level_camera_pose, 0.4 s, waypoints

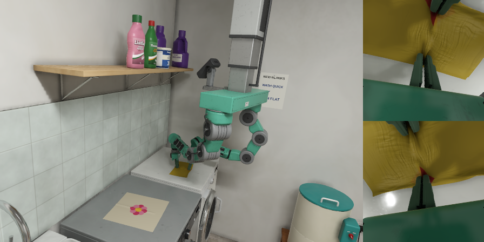R 127 843 1721, -17 98 4, 21 0 98, 2. L 38 842 1741, 17 99 -3, -21 0 -98, 7. Base. Camera 841, 2 25 97, 100 -8 0
R532711680483598504521500598002 L510710685517599497479500402007 B500500500

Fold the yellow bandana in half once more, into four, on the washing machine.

R532710680483599504520500598015 L510710684517598496479500402022
